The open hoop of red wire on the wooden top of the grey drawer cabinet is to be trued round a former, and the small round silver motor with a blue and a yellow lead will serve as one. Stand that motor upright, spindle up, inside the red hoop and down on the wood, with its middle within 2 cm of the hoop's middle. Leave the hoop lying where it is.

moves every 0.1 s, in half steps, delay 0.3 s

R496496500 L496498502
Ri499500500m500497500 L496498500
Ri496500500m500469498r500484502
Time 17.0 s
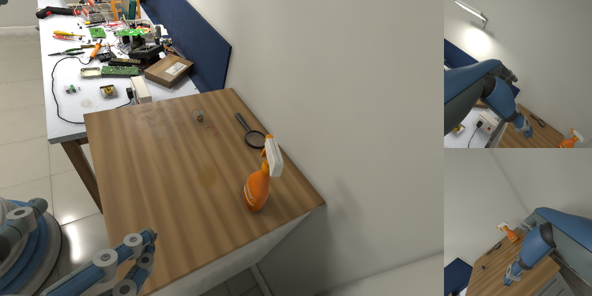C548 R460589282526542587596495473154t526483696i537667699m507668700r478668694e375469245 L389551415589538476466523409153t526517696i537333699m507332700r478331694e274456452

Ri493500499m501430477r500434490
Ri492500499m503415440r502407454
Ri494501499m503439433r504421417
Rm503475453r504464427
R498496502m501494482
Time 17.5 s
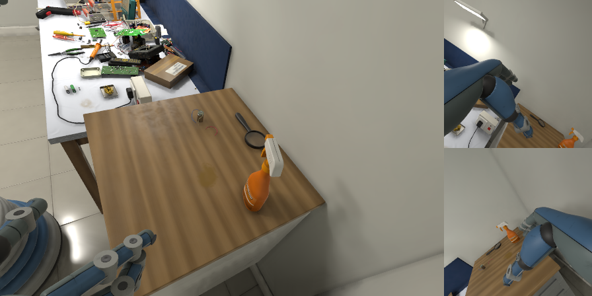C548 R460589282526542587596495473140t526483696i533666698m507631695r478642695e375469245 L389551415589538476466523409153t526517696i537333699m507332700r478331694e274456452

Rm500498490r500500489
Rm500500493
Rm500500495
hold
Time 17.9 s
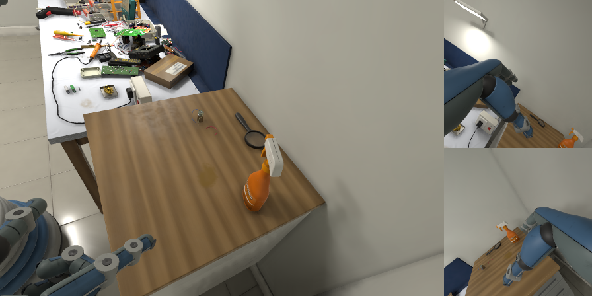C548 R460589282526542587596495473111t527482696i527668697m511571627r482564609e375469245 L389551415589538476466523409153t526517696i537333699m507332700r478331694e274456452

hold
R500498526498504500500t500506502i499485503 L496496502
R507502552498508502500t500511502i499480503
R512508586496514502500t500511501i500483501
R516512608496518504500t500512500i500490500
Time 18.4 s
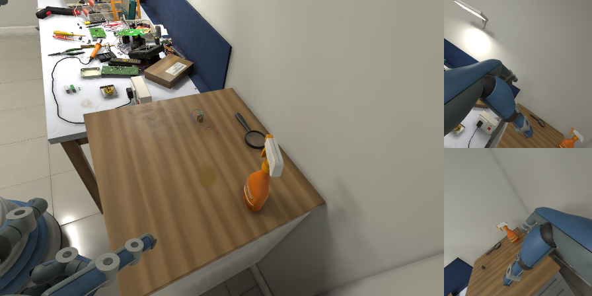C548 R460589282526542587596495473111t526482696i527668697m510570620r481564607e375469245 L389551415589538476465523409153t526517696i537333699m507332700r478331694e274456452

R518514624494520504500t500510500i500490500e514500620
R520518634494522506500t500512500i500488500e511502642
R521520638494522506500t500512500i500489500e507506656
R521522642494522506500t500511500i500490500e499510662
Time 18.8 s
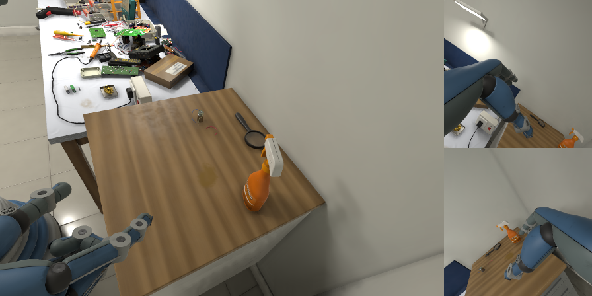C548 R462590292531543585595496468087t527496698i527646700m510570620r481564607e376468253 L389551415589538476466523409153t526517696i537333699m507332700r478331694e274455452

R519524642494522506500t500511500i500496500e491516666
R519526642492524506500t500510500i500496500e481522672
R521526642494524506500t500510500i500496500e471526675
R521528642494524506500t500501500i500495500m500500499r500500499e463534675
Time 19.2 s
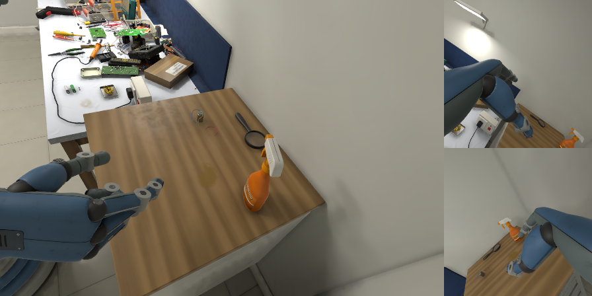C548 R467594313539546579590497457065t527510698i526632700m510570620r481564607e377467275 L389551415589538476466523409153t526517696i537333699m507332700r478331694e274455451

R521530642494522506500t500508500i501486499m500500496r500501496e455542673
R521532642492522506500t500499500i500499500m500500499r500501500
R521532642494524506500t500511499i501492499m500500498r500500498e449554651
R519534642494524506500t499500500i499506500m500500502r500500502e464558619
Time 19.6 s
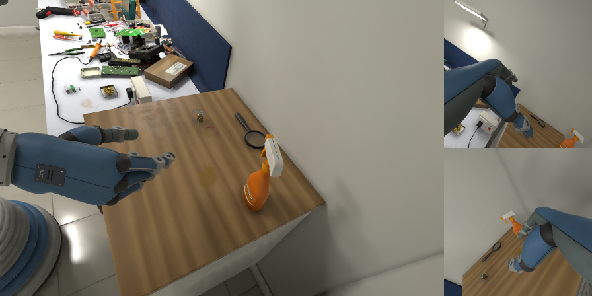C548 R471598332547550573585499447052t527521698i527628700m510570620r481564607e372470301 L389551415589538476466523409153t526517696i537333699m507332700r478331694e274455451

R519538640494524506500m500500502e486562584
R521542638494524506500t500496500r500500502e505570562
R523546636494522506500e527580542
R522552634494522506500e546594523
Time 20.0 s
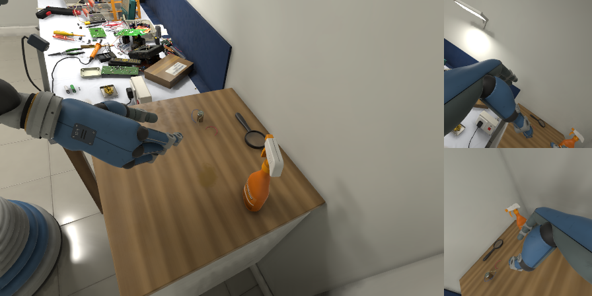C548 R476605356554554564576500436042t527527698i527620699m511570618r481565605e365477324 L389551415589538476466523409153t526517696i537333699m507332700r478331694e274455451

R522558630494522506500e550610523
R520562622496520506500e554626521
R518562606498518506500e550630519
R514556586498514504500e538624523
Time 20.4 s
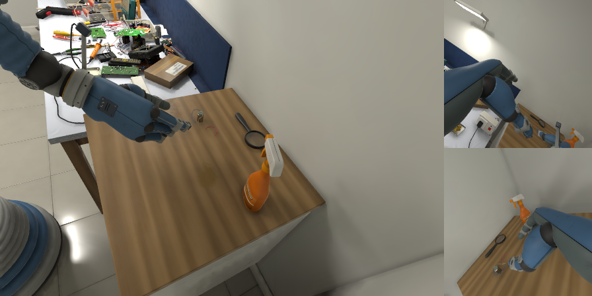C548 R480612377560558554567500426048t527524698i526626700m511570620r481565607e366487333 L389551415589538476466523409153t526517696i537333699m507332700r478331694e274455451

R511546560500510502500
R509534542500506500500
R504520522
hold
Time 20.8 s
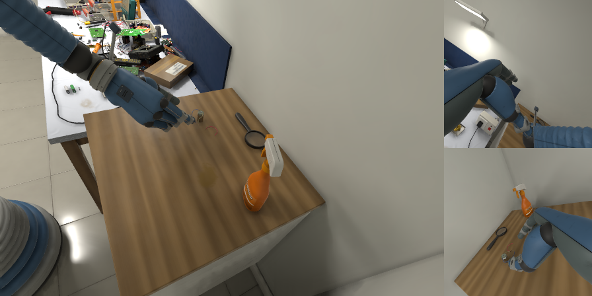C548 R483623395564563544557500418048t527523698i526626700m511570620r481565607e373505336 L389551416589538476466523409153t526517696i537333699m507332700r478331694e274455451

hold
hold
R498496496502500500500
hold
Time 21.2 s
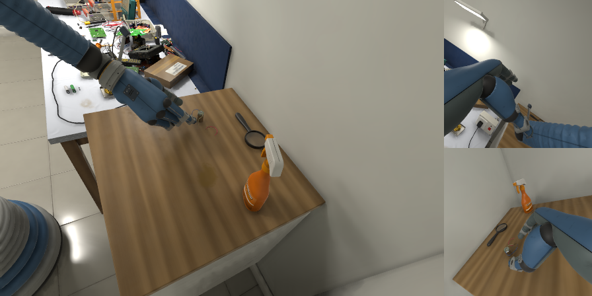C548 R485628401565563542554499416048t527523698i526626700m511570620r481565607e373513339 L389551415589538476466523409153t526517696i537333699m507332700r478331694e274455451

hold
hold
hold
hold
R498494494
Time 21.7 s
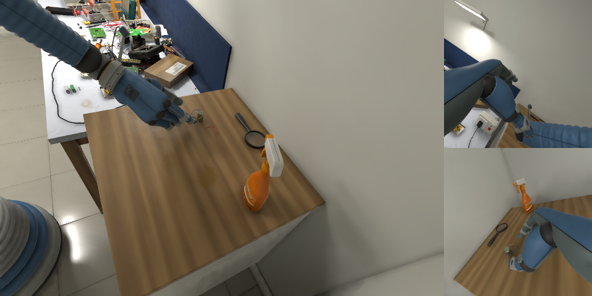C548 R484628401565563542555500416048t527523698i526626700m511570620r481565607e374513339 L389551415589538476466523409153t526517696i537333699m507332700r478331694e274455451

R498492494
hold
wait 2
R500498498
R510510502
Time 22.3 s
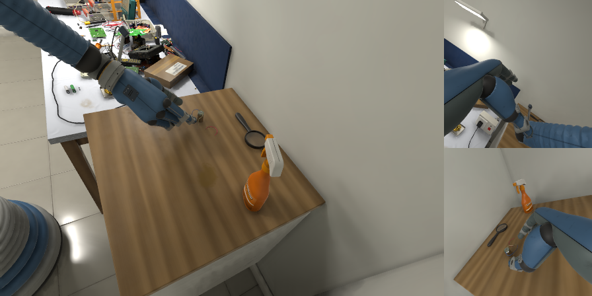C548 R484628400565563542555500416048t527523698i526626700m511570620r481565607e374513339 L389551415589538476465523409153t526517696i537333699m507332700r478331694e274455451

R520524508
R536540515
R546550523
R550546525
R546536525
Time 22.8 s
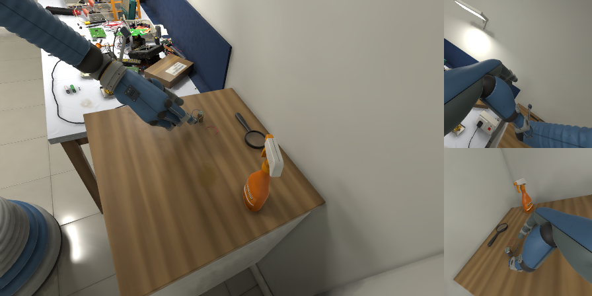C548 R486629401565563542555500416048t527523698i526626700m511570620r481565607e374515339 L389551415589538476466523409153t526517696i537333699m507332700r478331694e274455451

R536522519502498498500
R526510516
R514504508
hold
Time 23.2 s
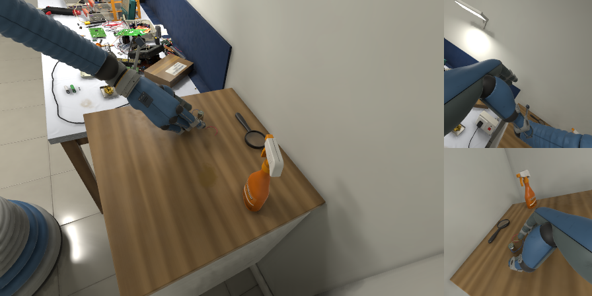C548 R494637405565564542554500416048t527523698i526626700m511570620r481565607e376529340 L389551416589538476466523409153t526517696i537333699m507332700r478331694e274455451

hold
hold
hold
Rt500510500i500496500
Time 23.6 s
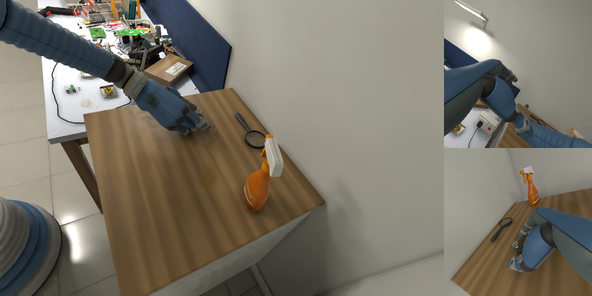C548 R497639408565563542555500416048t527523698i526626700m511570620r481565607e377535340 L389551415589538476466523409153t526517696i537333699m507332700r478331694e274455451

Ri500495500
Rt500509500i500495500
Rt500504500i500495500
Rt500503500i500495500
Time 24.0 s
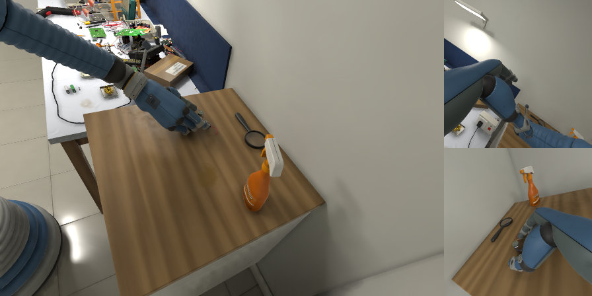C548 R497639408565563543555500417046t527525698i526625700m511570620r481565607e377535340 L389551415589538476466523409153t526517696i537333699m507332700r478331694e274455451

Rt500504500i500495500
Rt500505500i500495500
Rt500505500i500495500
Rt500505500i500495500
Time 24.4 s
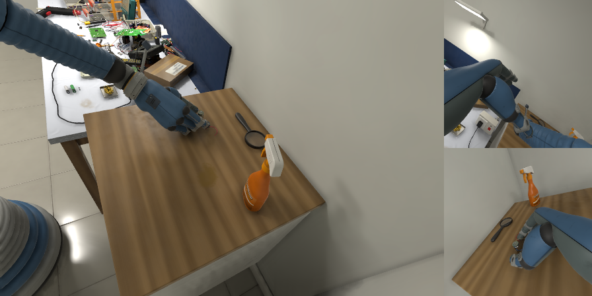C548 R497639408565563543555500417035t526534698i527620700m511570620r481565607e377535340 L389551415589538476466523409153t526517696i537333699m507332700r478331694e274455451

Rt500504500i500495500
Rt500503500i500495500
Rt500503500i500495500
Rt500503500i500495500
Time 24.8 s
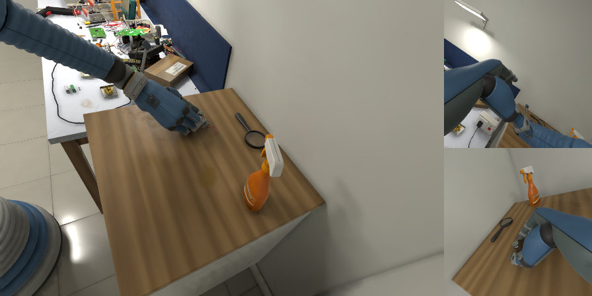C548 R497639408565563543555500417026t526540698i527614700m511570620r481565607e377535340 L389551415589538476466523409153t526517696i537333699m507332700r478331694e274455451

Rt500503500i501495500
Rt500503500i501495500
Rt500503500i501495500
Rt500504500i500495500
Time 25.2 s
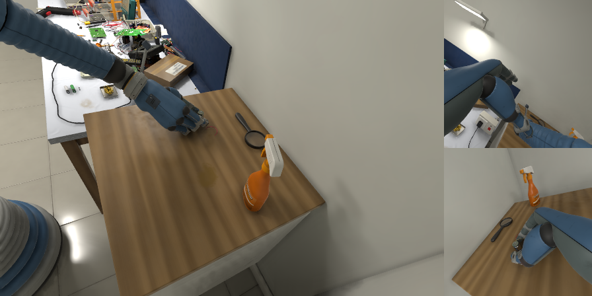C548 R497639408565563543555500417019t527544698i528608700m511570620r481565607e377535340 L389551415589538476466523409153t526517696i537333699m507332700r478331694e274455451

Ri500495500
Rt500504500i500495500
Rt499500500i500499500
Rt500502499i500497499m500500499r500500499
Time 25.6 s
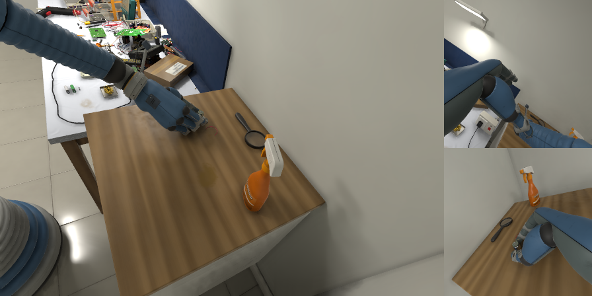C548 R497639408565563543555500417012t527548698i529602700m511570620r481565607e377535340 L389551415589538476465523409153t526517696i537333699m507332700r478331694e274455451

Rt500506498i501494498m500500495r500500495
Rt501509498i501491498m500499495
Ri501493498m500499495r500500495
Rt501507499i501495499m500500495r500500495
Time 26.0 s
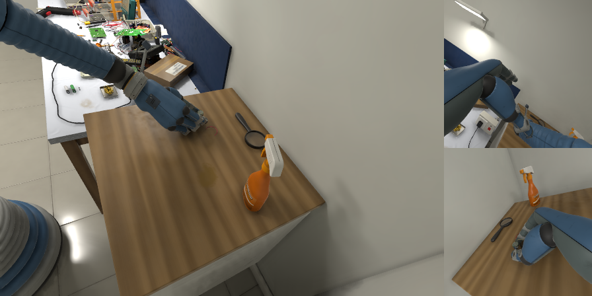C548 R497639408565563543555500417010t526549698i529600700m511570619r481565607e377535340 L389551415589538476466523409153t526517696i537333699m507332700r478331694e274455451

Ri501494498m500500495
Rt501508498m500500495r500501496
Ri501493498m500500495r500501496
Rm500500495r500501496
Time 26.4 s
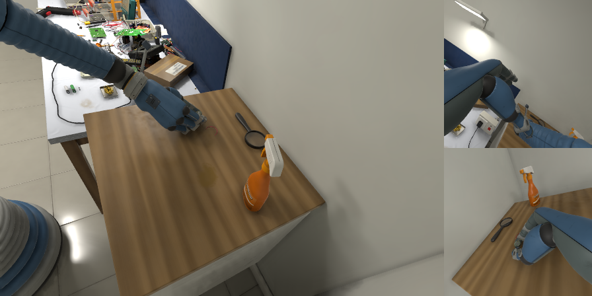C548 R497639408565563543555500416003t527553697i530595699m511570613r481565600e377535340 L389551415589538476466523409153t526517696i537333699m507332700r478331694e274455451

R500486496m500500495r500501496
R502468494m500501496r500501496
R512448486
R525432472m500502498r500502498
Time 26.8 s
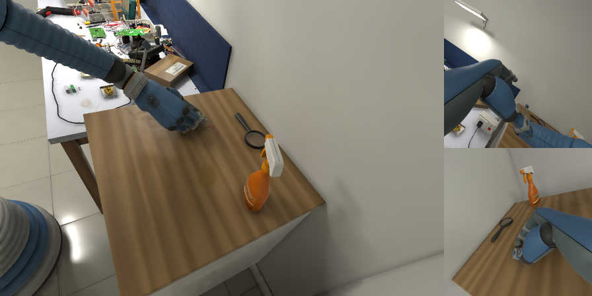C548 R497639408565563543555500416003t527554697i530595699m511570606r481566594e377535340 L389551415589538476465523409153t526517696i537333699m507332700r478331694e274455451

R543438455
R555460443
R555490445
R543510453 L500498496
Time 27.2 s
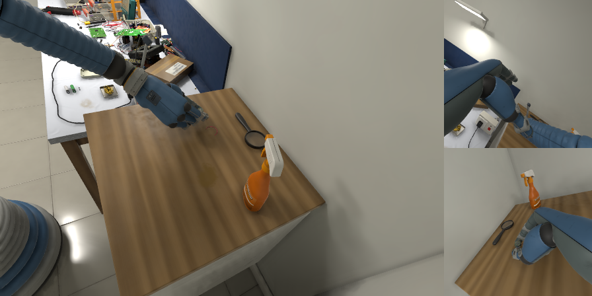C548 R499633407565562543555500416003t527554697i530595699m511571602r481567590e378531339 L389551415589538476465523409153t526517696i537333699m507332700r478331694e274455451

R527516469
hold
hold
R496496496
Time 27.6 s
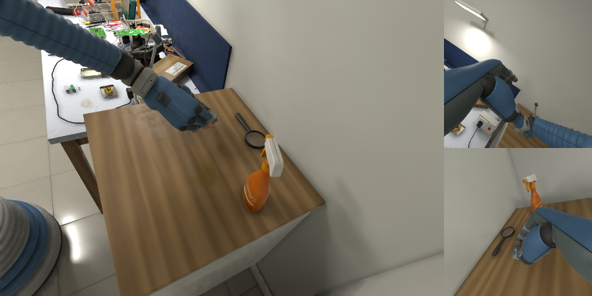C548 R507629400565563543555500417003t527554697i530595699m511572602r481569590e382529333 L389551415589538476465523409153t526517696i537333699m507332700r478331694e274455451

hold
hold
hold
hold
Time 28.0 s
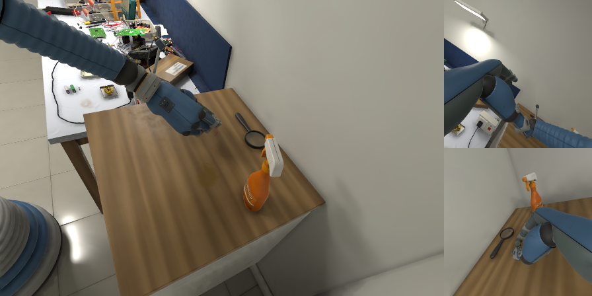C548 R510631397565563543555500417003t527554697i530595699m511572602r481569590e383530332 L389551415589538476466523409153t526517696i537333699m507332700r478331694e274455451

hold
R494496500
hold
hold
hold
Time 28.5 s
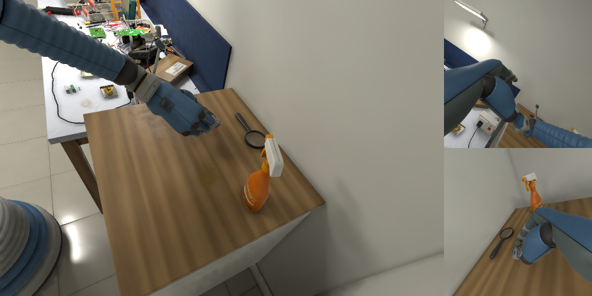C548 R510631397565563543555500416003t527554697i530595699m511572602r481569590e382530332 L389551415589538476465523409153t526517696i537333699m507332700r478331694e274455451

hold
R498504496
R500512494
R502522492
R504528492
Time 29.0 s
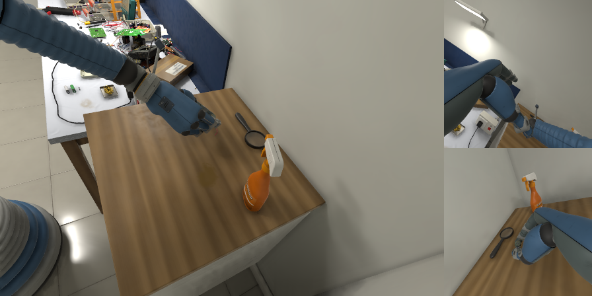C548 R509631397565563543555500416003t527554697i530595699m511572602r481569590e382530332 L389551415589538476465523409153t526517696i537333699m507332700r478331694e274455451

R502528492
R500524492t502508498
R498518494
R496510496
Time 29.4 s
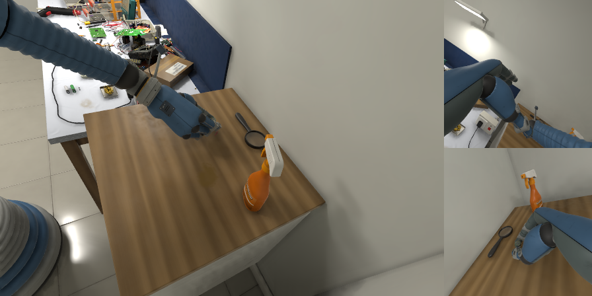C548 R510635397565563543555500417003t527554697i530595699m511572602r481569590e383533332 L389551415589538476466523409153t526517696i537333699m507332700r478331694e274455451

R496504498
hold
hold
hold
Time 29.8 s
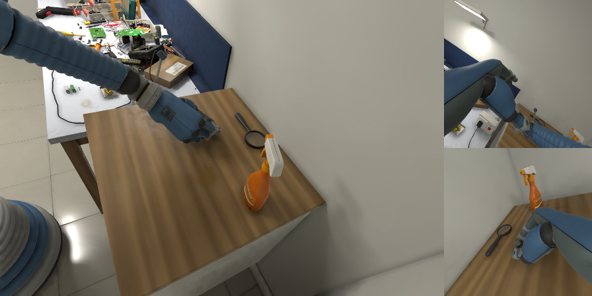C548 R511639396565563543555500417003t528554697i530595699m511572602r481569590e383537332 L389551415589538476466523409153t526517696i537333699m507332700r478331694e274455451

R496498496t501504499i500497499
R494498496t499500500i500499500
Rt500498500i500501500
Rt500497500i500503500
Rt500496500i500504500
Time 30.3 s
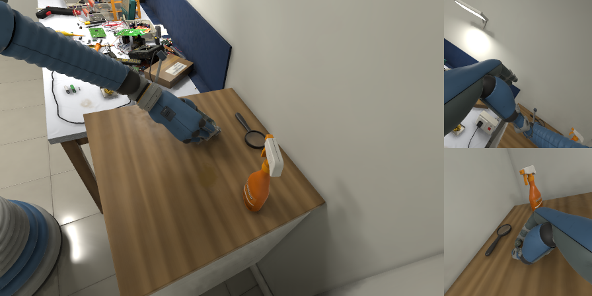C548 R511639396565563543555500416004t528554697i530596699m511572602r481569590e383538333 L389551415589538476465523409153t526517696i537333699m507332700r478331694e274455451

Rt500492500i499509500m500500503r500498504
Rt499483501i497517501m500501506r500497509
Rt499476501i497523501m500500508r500496510
Rt499477500i498522500m500498512r500499509
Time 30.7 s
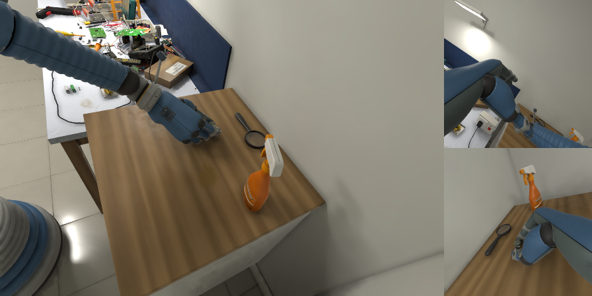C548 R510639396565563543555500417009t528550697i530599699m511572602r481569590e383537333 L389551415589538476465523409153t526517696i537333699m507332700r478331694e274455451

R496494496r500499507
R486492490t500493500m500499508r500500505
R476486482i500502500r500500503
R457474471m500500503e498452500
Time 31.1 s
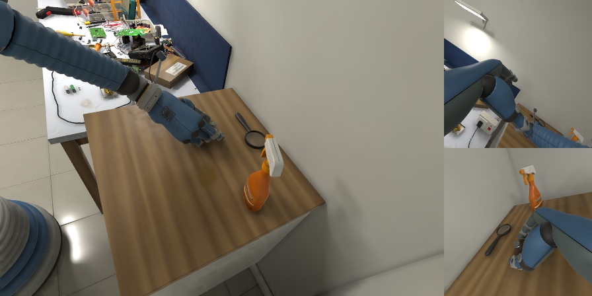C548 R510639396565563543555500416047t526525698i527625700m511571613r481565602e383537333 L389551415589538476465523409153t526517696i537333699m507332700r478331694e274455451

R445456463r500500501e492422498
R433432455
R427410451
R431398453
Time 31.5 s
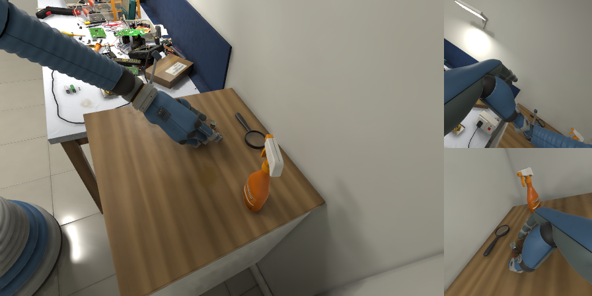C548 R507637393565562543555500417053t526521698i527628700m511570619r481565606e383532332 L389551415589538476465523409153t526517696i537333699m507332700r478331694e274455451

R441396459
R453408469
R468424477
R480450484
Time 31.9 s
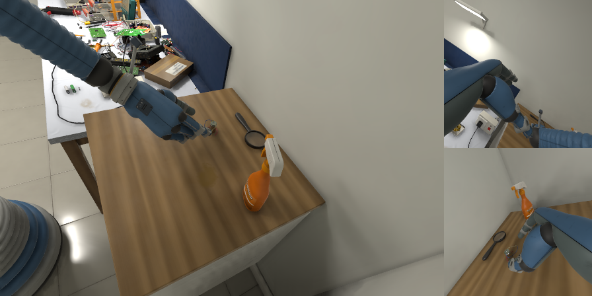C548 R496624386566562544556500417053t526521698i527628700m511570620r481565606e380511331 L389551415589538476465523409153t526517696i537333699m507332700r478331694e274455451

hold
hold
hold
hold
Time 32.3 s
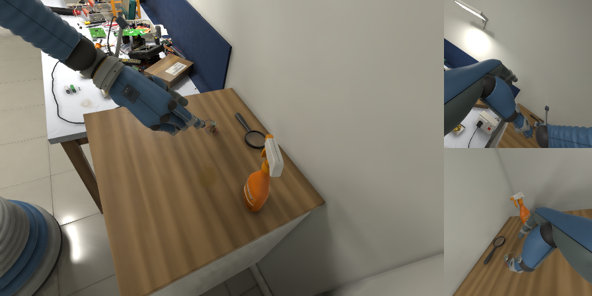C548 R491613383565562543555500417053t527521698i527628700m511570620r481565606e376497327 L389551415589538476465523409153t526517696i537333699m507332700r478331694e274455451

hold
hold
hold
hold
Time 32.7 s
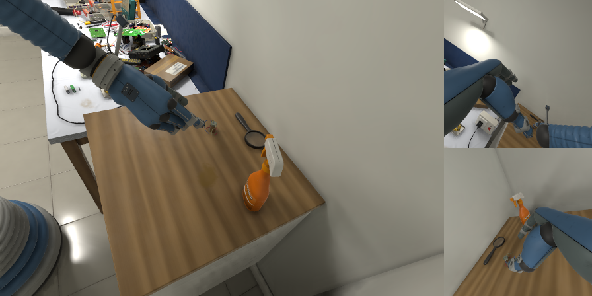C548 R491613383565563543555500417053t527521698i527628700m511570620r481565606e376496327 L389551415589538476465523409153t526517696i537333699m507332700r478331694e274455451

hold
hold
hold
hold
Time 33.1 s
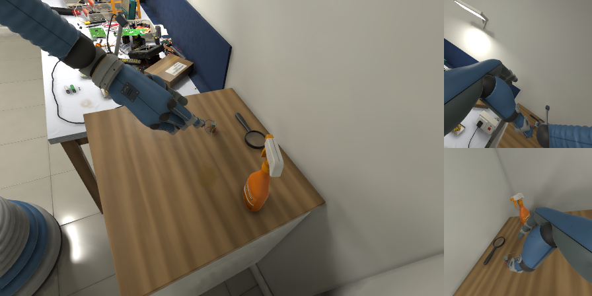C548 R490613383565563543555500417053t527521698i527628700m511570620r481565606e376496327 L389551415589538476465523409153t526517696i537333699m507332700r478331694e274455451

hold
hold
hold
hold
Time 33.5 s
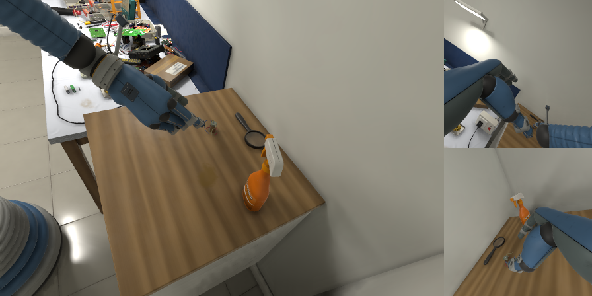C548 R490613383565563543555500417053t527521698i527628700m511570620r481565606e376496327 L389551415589538476465523409153t526517696i537333699m507332700r478331694e274455451

done
